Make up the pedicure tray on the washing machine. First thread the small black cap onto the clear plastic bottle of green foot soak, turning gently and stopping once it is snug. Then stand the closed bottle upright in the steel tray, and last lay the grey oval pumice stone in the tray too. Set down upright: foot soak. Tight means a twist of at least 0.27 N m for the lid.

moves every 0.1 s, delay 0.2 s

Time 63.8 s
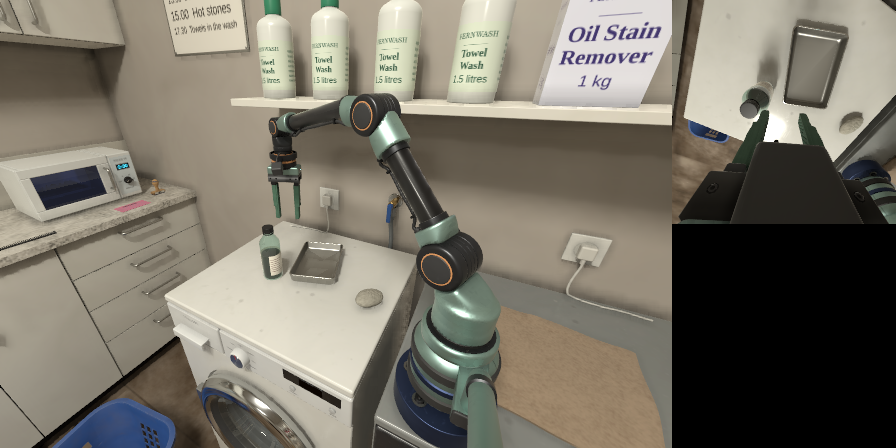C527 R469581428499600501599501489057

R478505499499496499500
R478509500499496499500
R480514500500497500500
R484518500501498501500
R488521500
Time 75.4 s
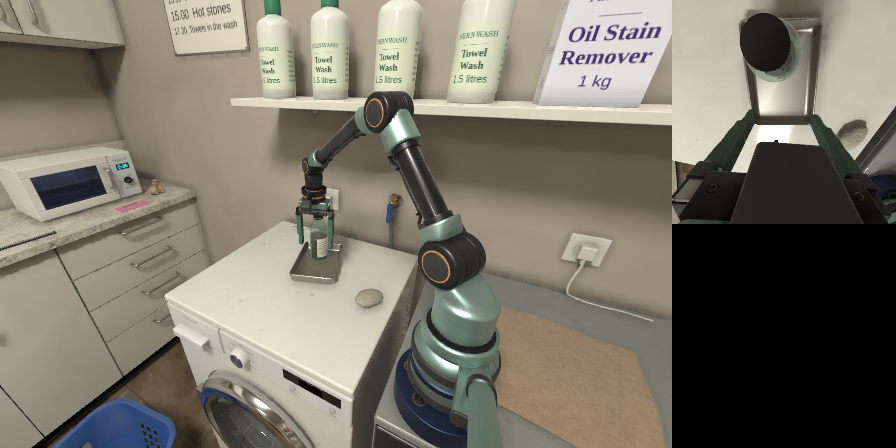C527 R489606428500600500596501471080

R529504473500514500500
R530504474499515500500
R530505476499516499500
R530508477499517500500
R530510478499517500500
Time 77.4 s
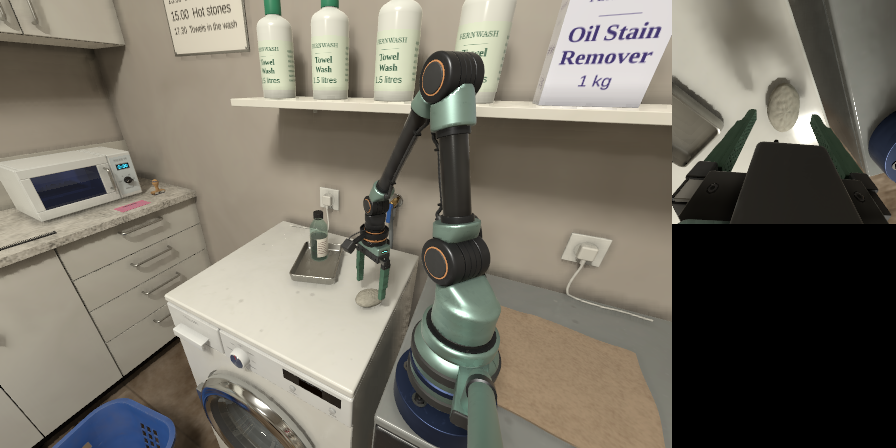C527 R526620396500600500554500416080

R500518500500499500500
R500514500
R500510500
R500505500
R500502500
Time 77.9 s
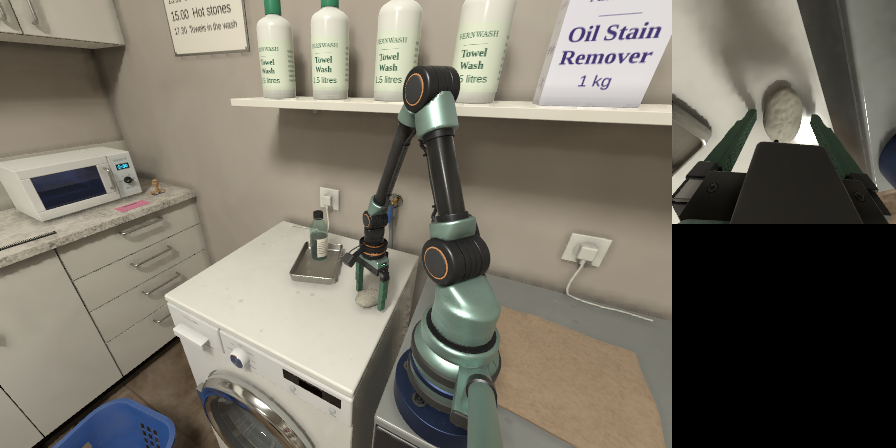C527 R526629396500600500555500417080

hold
R500500500500500500493
hold
hold
hold
R500500500500500500493
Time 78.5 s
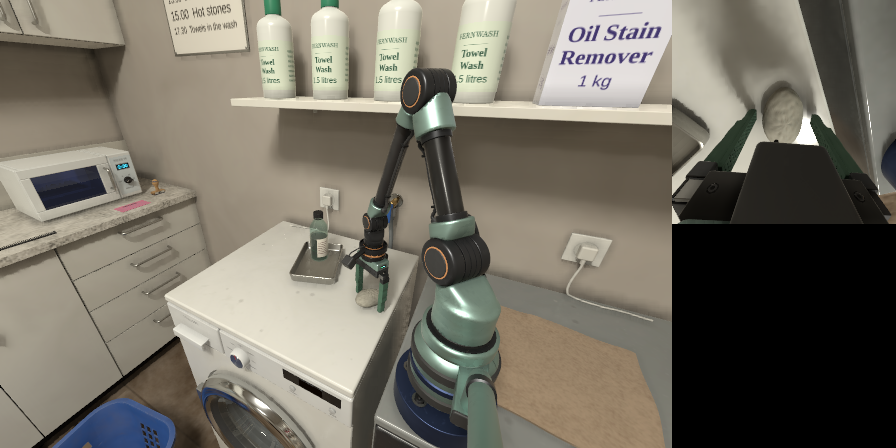C527 R526630396500600500555500417078

hold
R500500499500500500493
hold
R500500500500500500493
hold
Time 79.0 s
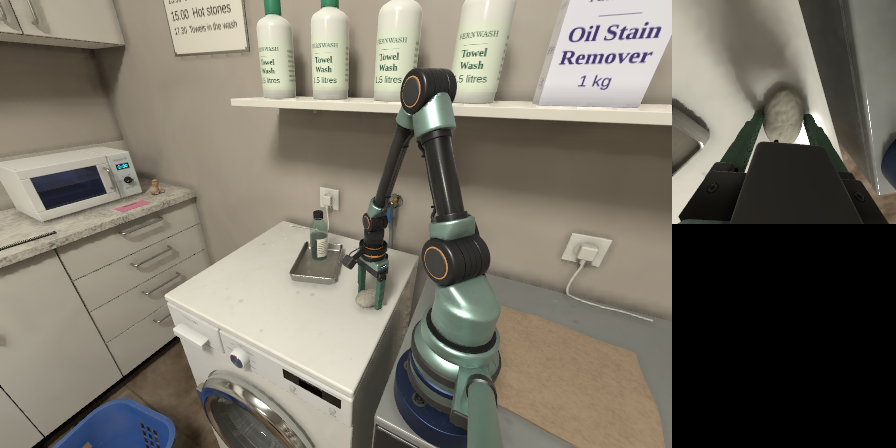C527 R526630396500600500555500417059

R500500500500500500493
R500500500
R500500500500500500493
R500500500500500500504
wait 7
R500498500
R500495501
R499492501
R498490501
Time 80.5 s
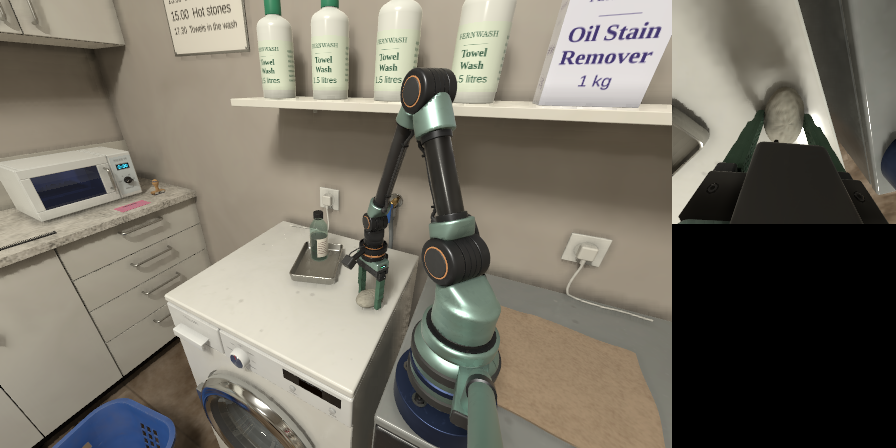C527 R526630396500600500556500417055

R497487502499498500500
R496486504499497500500
R492486507500495500500
R488487510500492500500
R484489513500489500500
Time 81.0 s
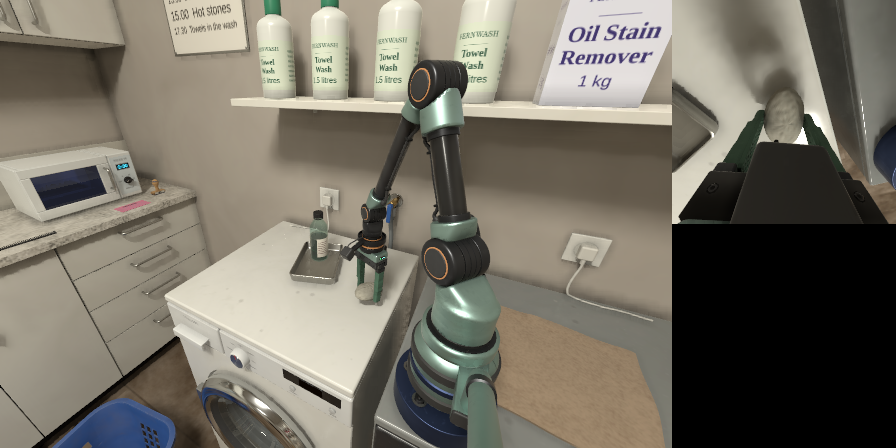C527 R525624397500600499557499418055

R481490515500487500500
R479493516500486500500
R479495516500486500500
R479497516501486500500
R479498517501486500500
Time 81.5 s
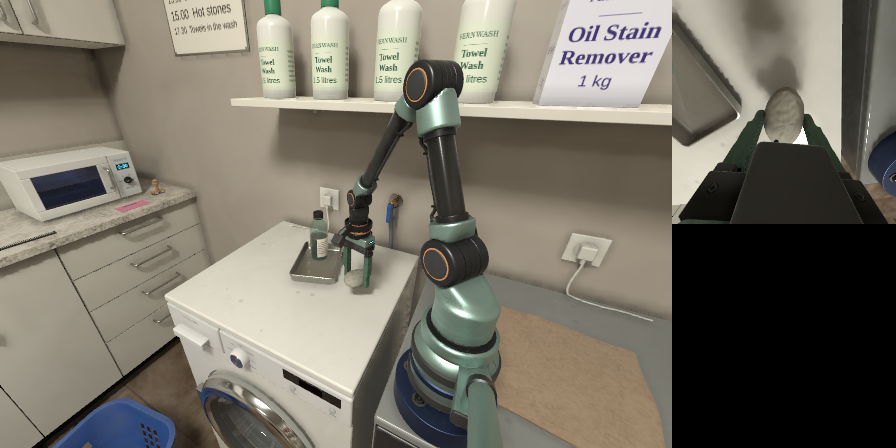C527 R516618404500600499573499431055

R479500518500486500500
R479500517500486500500
R479500517501486500500
R479500518501486501500
R480501518500486500500
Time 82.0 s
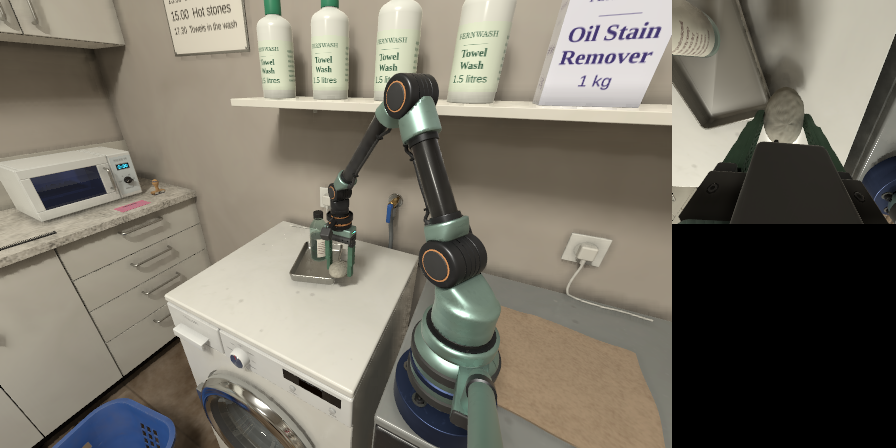C527 R505618413500600499588499453055

R480501518500487500500
R480501518500489500500
R480502518501490500500
R483506516501492501500
R487510513501495500500
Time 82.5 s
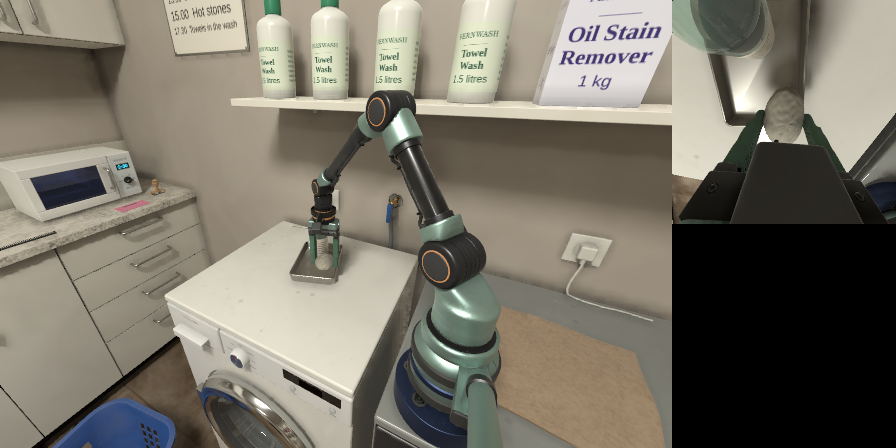C527 R494618423501600499597499475055

R491513510500497500500
R495514506
R498513502
R500511501
R500509501
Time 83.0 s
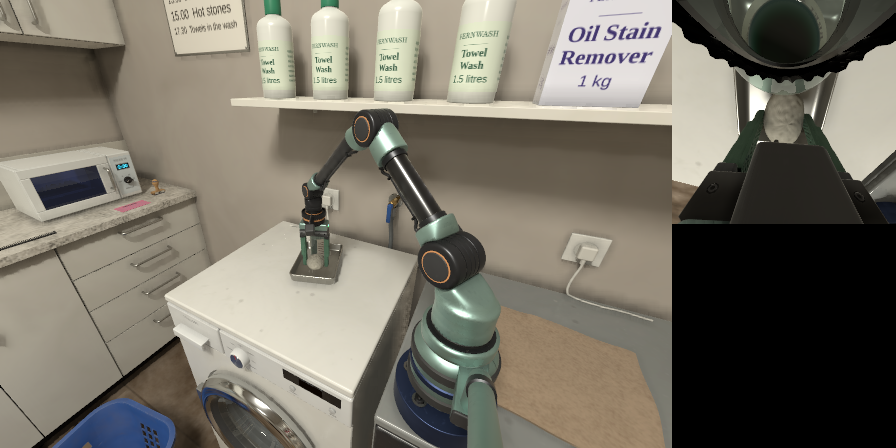C527 R488624429501600499599499484055

R500506501
R500503500
hold
hold
hold
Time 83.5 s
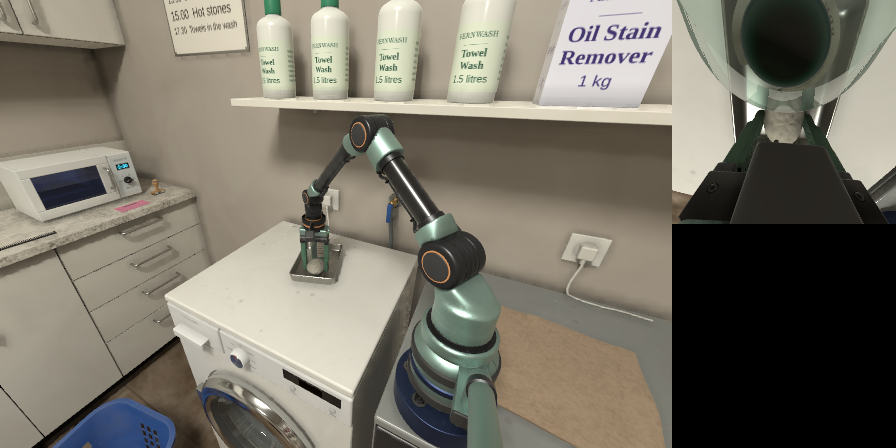C527 R488628430500600499599500484055

R500500500
R500501500
R500502500
R500502500
R500502500
R500502500
R500502500
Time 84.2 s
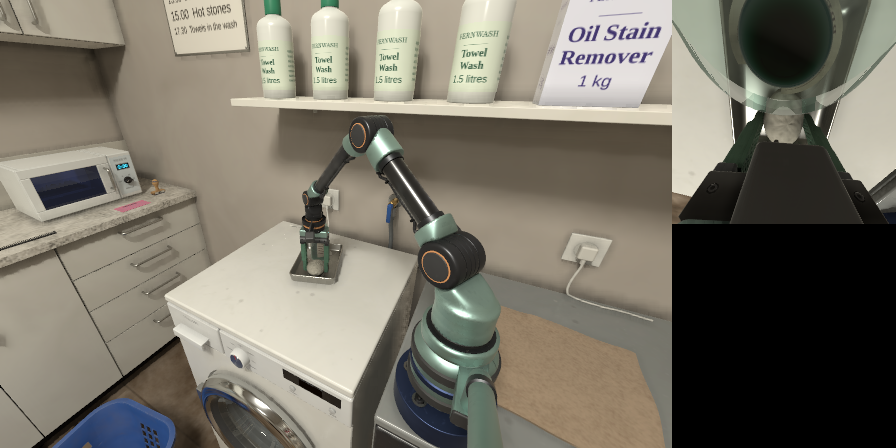C527 R488628430500600499599500484055

R501502500
hold
R500500500
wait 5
R501500499500500500519
hold
R500500500
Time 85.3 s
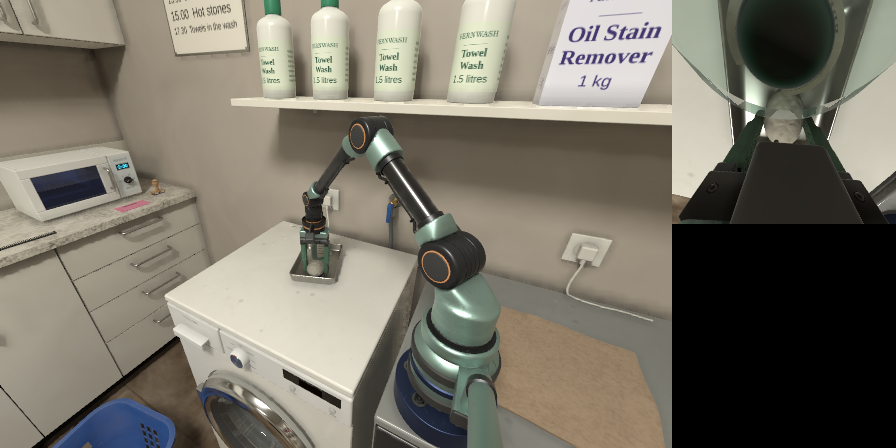C527 R488629430500600499599500484055

hold
hold
hold
R500495500
R500488499
R500481498
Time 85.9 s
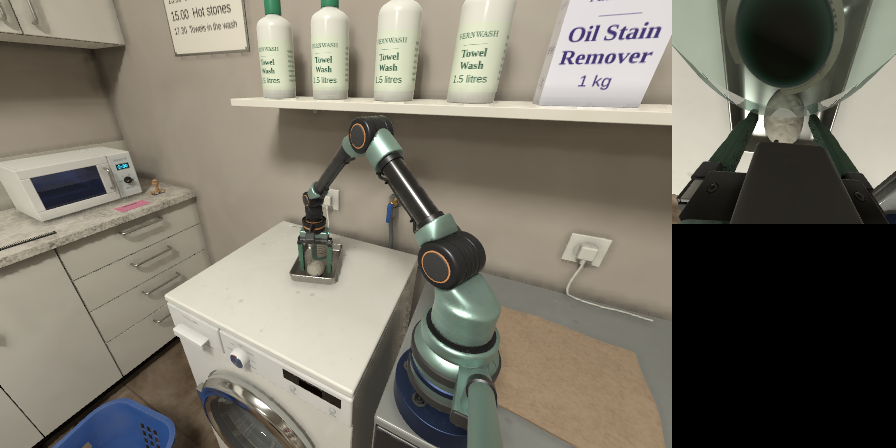C527 R488629429500600499599500484074

R500475496501499500500
R499469493
R499465490500498500500
R498465485500497500500
R498467480500497500504
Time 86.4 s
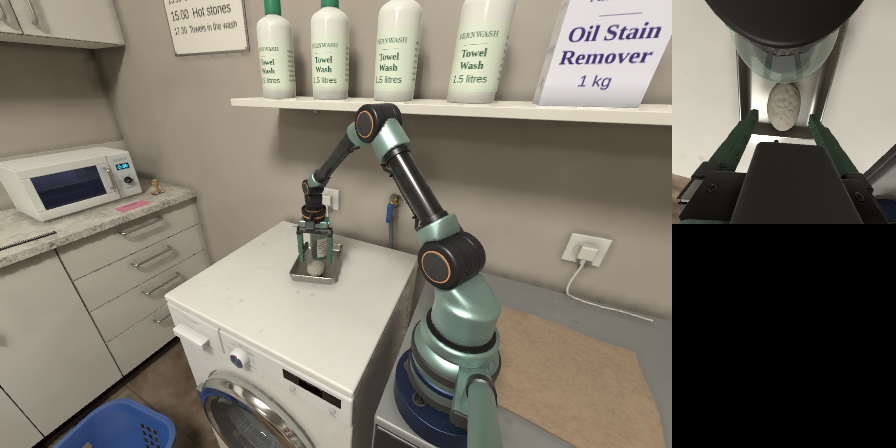C527 R488618428500600500599500485074

R499469477500497500500
R499470474499496500506
R498472471499495499500
R498475470499494499500
R499480472500494500500
